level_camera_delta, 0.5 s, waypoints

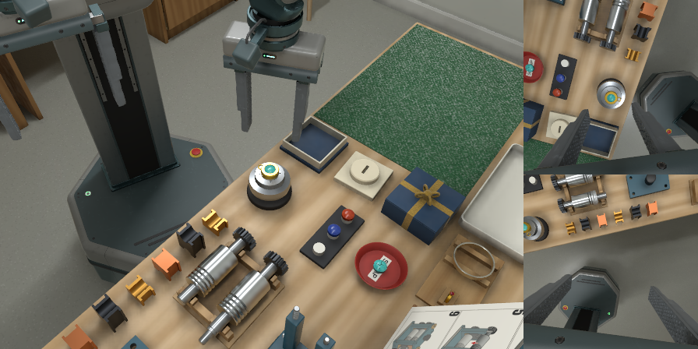R -259 430 451, 0 100 0, -89 0 -47, 128. L 17 520 511, 0 100 0, -96 0 26, 70. Base. Camera 698, 0 78 62, 100 0 0

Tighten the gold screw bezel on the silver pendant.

done
